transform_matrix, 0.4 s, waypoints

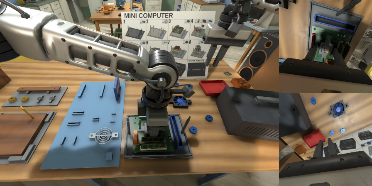R 481 -309 144, 0 0 -100, 32 95 0, 17. L 309 -66 32, -1 1 -100, -100 8 1, 52. Base. Head -6 45. Camera 121 -8 370, 71 -7 -70, -10 -100 0
right matrix: -0.949 0.316 0.000 0.481 0.316 0.949 0.001 -0.309 0.000 0.001 -1.000 0.144; gripper: 0.017
left matrix: -0.079 -0.997 -0.011 0.309 -0.997 0.079 0.007 -0.066 -0.006 0.012 -1.000 0.032; gripper: 0.052
base: 0.000 0.000 0.000
head: -0.098 0.778

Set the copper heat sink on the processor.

right matrix: -0.786 0.618 0.002 0.489 0.618 0.786 0.002 -0.371 0.000 0.003 -1.000 0.126; gripper: 0.074
left matrix: -0.069 -0.998 -0.012 0.310 -0.998 0.069 0.008 -0.062 -0.007 0.013 -1.000 0.080; gripper: 0.044
